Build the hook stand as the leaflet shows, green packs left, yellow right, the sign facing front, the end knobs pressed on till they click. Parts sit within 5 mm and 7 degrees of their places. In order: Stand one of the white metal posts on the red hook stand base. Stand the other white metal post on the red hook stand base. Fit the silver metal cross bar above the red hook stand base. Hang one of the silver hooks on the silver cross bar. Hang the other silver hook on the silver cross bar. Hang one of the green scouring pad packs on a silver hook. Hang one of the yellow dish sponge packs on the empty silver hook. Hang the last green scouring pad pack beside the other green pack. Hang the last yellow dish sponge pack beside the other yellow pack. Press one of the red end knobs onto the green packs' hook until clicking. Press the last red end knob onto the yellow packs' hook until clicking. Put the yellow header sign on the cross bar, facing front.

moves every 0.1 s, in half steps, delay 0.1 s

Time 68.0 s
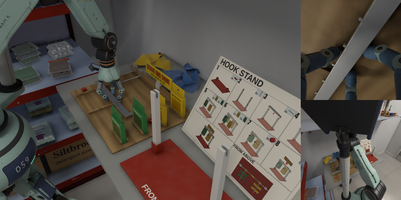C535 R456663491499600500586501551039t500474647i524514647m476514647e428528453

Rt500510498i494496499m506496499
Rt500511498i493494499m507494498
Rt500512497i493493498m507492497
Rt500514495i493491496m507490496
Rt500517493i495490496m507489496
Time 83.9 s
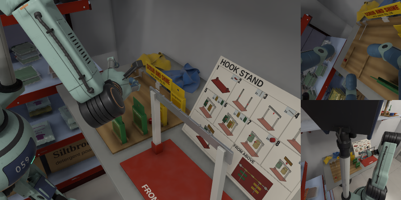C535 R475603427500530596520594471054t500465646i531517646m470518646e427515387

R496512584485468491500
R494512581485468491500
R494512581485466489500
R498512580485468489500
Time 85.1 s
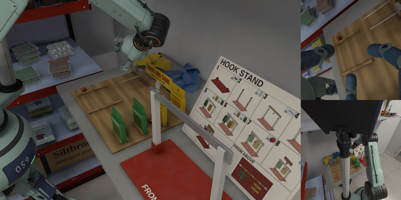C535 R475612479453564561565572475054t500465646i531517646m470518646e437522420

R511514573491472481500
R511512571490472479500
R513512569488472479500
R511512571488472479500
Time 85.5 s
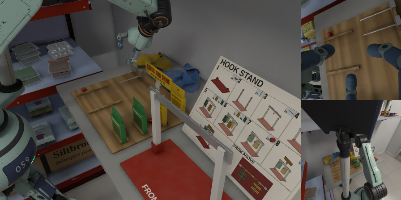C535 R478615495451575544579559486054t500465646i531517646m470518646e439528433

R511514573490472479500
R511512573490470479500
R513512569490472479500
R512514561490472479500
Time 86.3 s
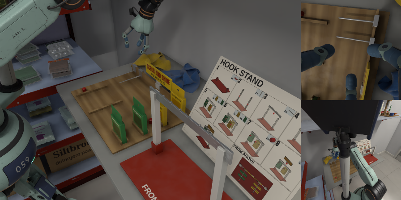C535 R483622521467594513594530518054t500465646i531517646m470518646e439546458

R508524522494472474500
R508524522494474474500
R508526524496472474500
R508532522496472474500
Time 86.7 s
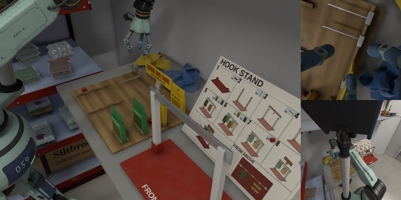C535 R486627526484599504592514536054t500465646i531517646m470518646e436547463

R507540520496476476500
R505548514497484484500
R500552504
R500546500
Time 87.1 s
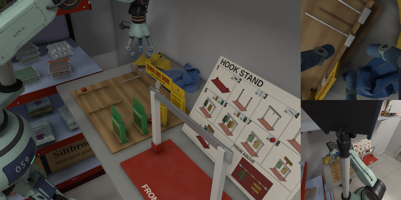C535 R487635530499600500586501551054t500465646i531517646m470518646e433549467

R502534500
R500522500
R500512500
hold
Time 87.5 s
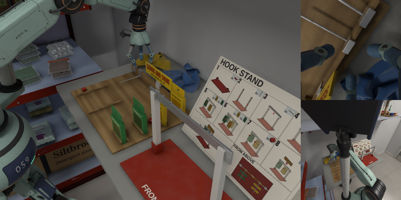C535 R487643530499600500586501552054t500465646i531517646m470518646e434552468

hold
R500500500
hold
R500502500
R502508500
R502516500
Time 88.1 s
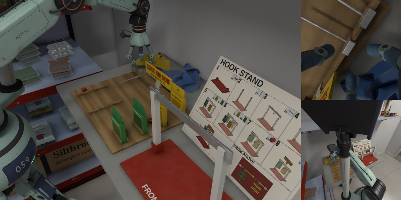C535 R487644530499600500586501552054t500465646i531517646m470518646e434552468

R500528500
R498538500
R498538500
R500528498
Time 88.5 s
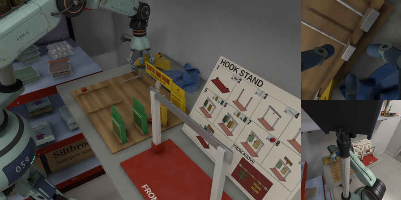C535 R488650530499600500586501552054t500465646i531517646m470518646e435555469

R500520498
R500512498
R500506498
R500504500
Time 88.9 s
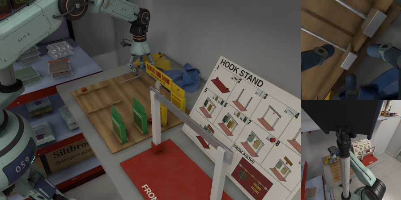C535 R487654530499600500586501552054t500465646i531517646m470518646e436557469

hold
hold
hold
Rt500505503i495498502m504497502
hold
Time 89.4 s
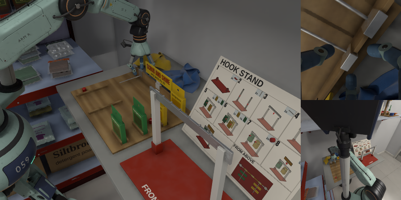C535 R487655530499600500586501552054t500465646i530517647m470518646e436557469

Rt500506502i495497501m504497501
Rt500510500i495497501m504497501
Rt500511499i495497501m505497501
Rt500512498i494496500m506497501
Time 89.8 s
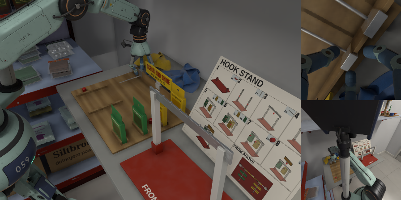C535 R487655530499600500586501552036t500477649i524514649m476514649e436557469

Rt500509498i493496499m507496499
Ri492495498m508496498
Rt500504499i492495498m508495498
R500500500t500506498i492495498m506496499
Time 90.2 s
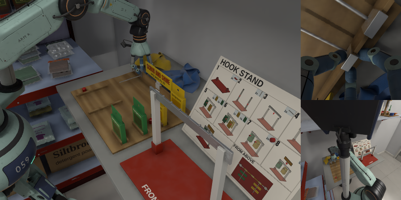C535 R487655529499600500586501552021t500484647i517510648m483510648e436557469

Rt500508497i492495497m507495498
Rt500509495i492493496m508495497
Rt500510495i492492495m509493496
R500496500t500511494i493490495m509491495
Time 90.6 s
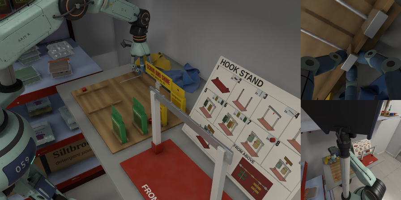C535 R487655529499600500586501552014t500485647i512509647m487510648e436557469

R500490500t500512494i494489495m507490495
R500482500
R500476498
R500472500
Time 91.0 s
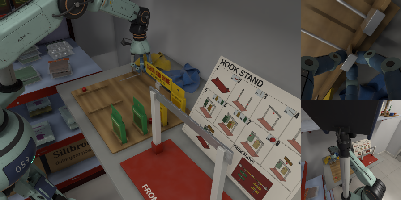C535 R487652529499600500586501552012t500485647i511508647m489508647e435555469

R500472502
R500474502
R498476502
R498478500
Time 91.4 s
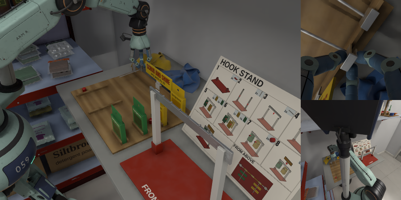C535 R487647530499600500586501552012t500485647i512508647m489508647e435553468

R500484498
R500490498
hold
hold
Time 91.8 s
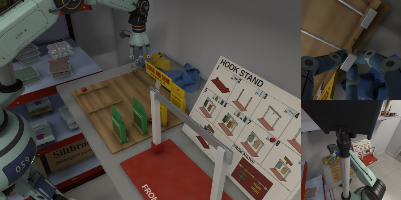C535 R487643530499600500586501552012t500485647i512508647m489508647e434551468

hold
R496482498
R489460493
R482434477
R481422457
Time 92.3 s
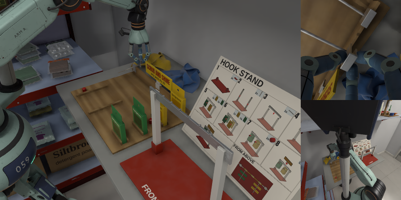C535 R486639529499600500586501552012t500485647i512508647m489508647e433548467

R483432431
R488450411
R489458401498498500500
R489458401
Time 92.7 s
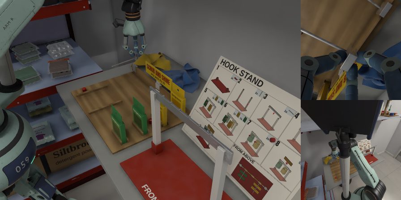C535 R483626515500600500586500552012t500485647i511508647m489508647e428530455

R491460400
R493462400
R495462402
R495462404
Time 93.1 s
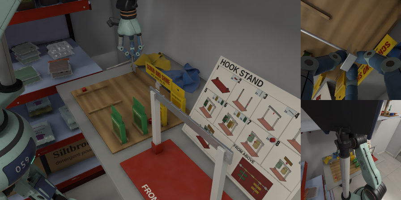C535 R481617494500600500585500552012t500485647i511508647m490508647e423517440

R497464402
R499466402
R501468400
R503470400
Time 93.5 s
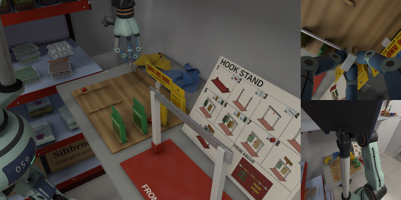C535 R480609473500600500585500552012t500485647i511508647m490508647e416508427

R503470400
R501470398
R501470400
R501470400
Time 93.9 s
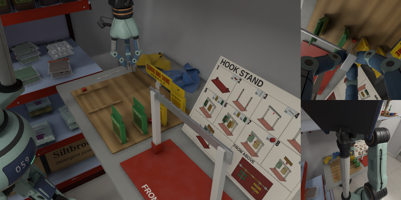C535 R480603451500600500585500552012t500485647i511508647m490508647e410503417

R507470401
R517474403
R531482402
R539492403
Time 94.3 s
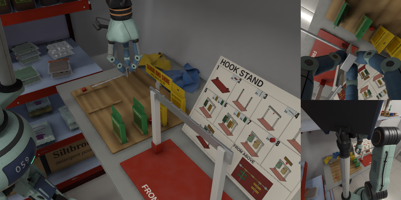C535 R482597429500600500585500552012t500485647i511508647m490508647e404500410

R545496405
R550498406
R552498408
R554498408
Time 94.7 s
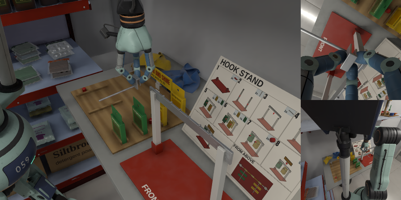C535 R493595406499600500585500552012t500485647i511508647m490508647e412504404

R554496412
R558496412
R564498415
R569500421
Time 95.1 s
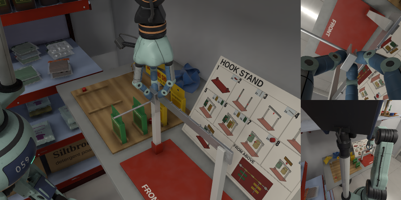C535 R503594389499600500585501552012t500485647i511508647m490508647e420509400

R575504429
R580506438
R569506451
R554506464
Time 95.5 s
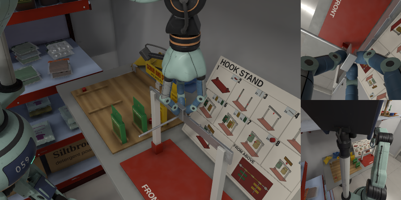C535 R521595372499600500585501552011t500485647i511507646m490508647e439525391

R539506479500498498500
R526506492
R516506499
R510506501
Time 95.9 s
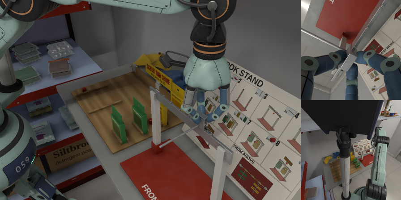C535 R528596368500600500585500553011t500485647i511507646m490508647e444532389

hold
hold
hold
R504504496498504504500
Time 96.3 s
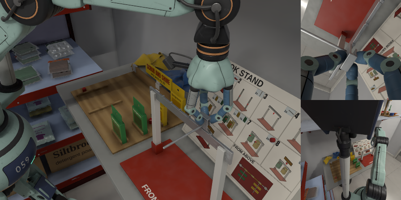C535 R530597368500600500585500553011t500485647i511507646m490508647e445533389

R506508494497506510500
R506514494
R502514498500502502500
R498512500
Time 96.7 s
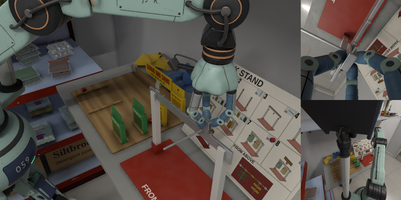C535 R531599367495600499586505551011t500485647i511507646m490508647e449538389

R498510500
R500506500
hold
hold
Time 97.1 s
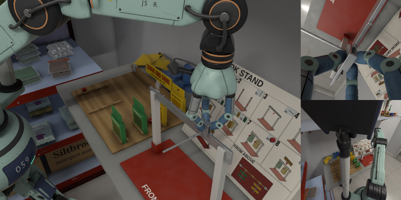C535 R530600367495600499586505550011t500485647i511507646m490508647e449538389

R502500502
hold
R502502502
R502504500
R502508500
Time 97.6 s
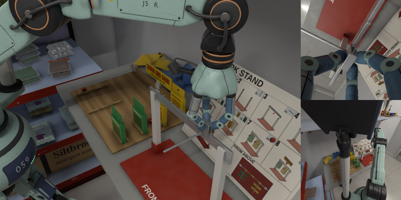C535 R531601367495600499586505550011t500485647i511507646m490508647e449538389

R500510500
R500508500
R502506500
R502506500
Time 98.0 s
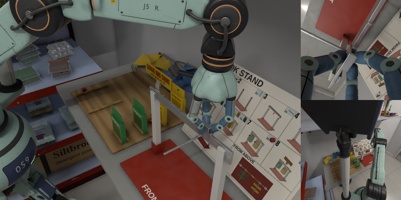C535 R531602367495600499586505550011t500485647i511507646m490508647e449539389

hold
hold
hold
R500504500
R500510500
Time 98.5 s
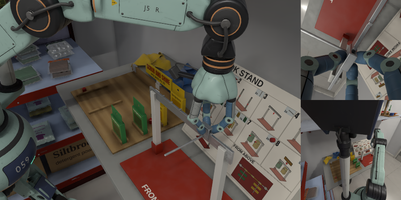C535 R531603367495600499586505550011t500485647i511507646m490508647e449539389

R500512500
R500512498
R500510498
R500508500
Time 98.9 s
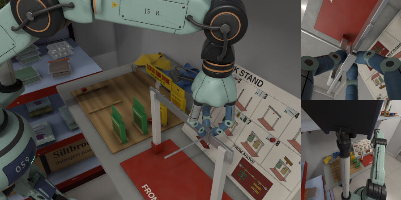C535 R531606367495600499586505550011t500485647i511507646m490508646e450539389

hold
hold
R500506500
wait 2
Rt500501500i501500500m499499500
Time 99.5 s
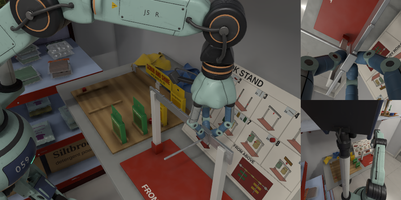C535 R531606367496600499586504550011t500485647i511507646m490508646e449539389

Rt500501500i499500500m501500500
Rt500498500i502501500m498501500
Rt500497499i504501500m496502500
Rt500491499i511504500m489505500
Rt500483499i516508500m483507500
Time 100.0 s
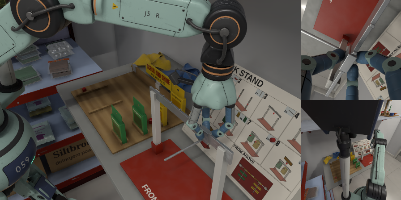C535 R531607367495600499586505550021t500479647i515510646m486511646e449539389

Rt500488499i512506500m487505500
Rt500495500
Rt500501500
hold
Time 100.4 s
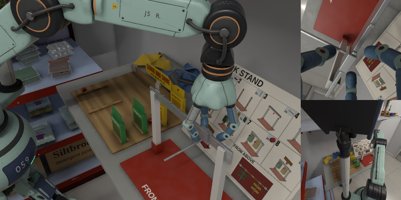C535 R531607367495600499586505550046t500468647i527515646m473516646e449539389

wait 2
R500480502
R494458506
R472448524
R449452544500498498500
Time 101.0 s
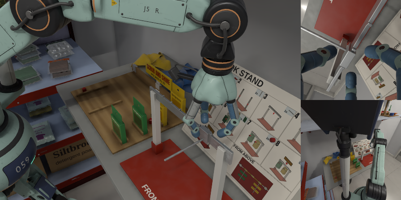C535 R530601368495600499586505550046t500469646i527516646m473516646e447534390

R432466561502496496500
R425484569502496496500
R427496575502498496500
R432500585502498498500
